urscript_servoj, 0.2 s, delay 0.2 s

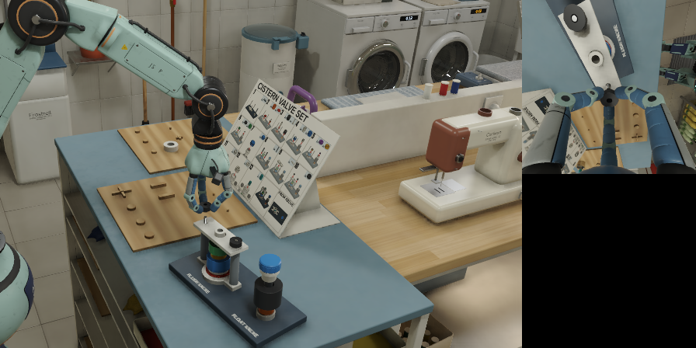R joints 14 18 100 2 56 -160, 463 -116 178, 0 0 -100, -81 58 1, 21, tips 0 -17 146, 15 10 146, -17 10 146. Torso joints 300. Base. Camera 73 -1218 902, 37 79 -48, 92 -39 6
servoj([0.2478, 0.3207, 1.7484, 0.0346, 0.9751, -2.7854])
rq_move(218)
set_thumb([0.000, -0.017, 0.146])
set_index([0.015, 0.010, 0.146])
set_middle([-0.017, 0.010, 0.146])
set_torso([0.300])
set_base([0.000, 0.000, 0.0000])

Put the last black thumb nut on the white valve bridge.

servoj([0.2493, 0.3237, 1.7596, 0.0356, 0.9529, -2.7931])
rq_move(244)
set_thumb([0.000, -0.006, 0.142])
set_index([0.004, 0.003, 0.140])
set_middle([-0.003, 0.001, 0.139])
set_base([0.000, 0.000, -0.0001])
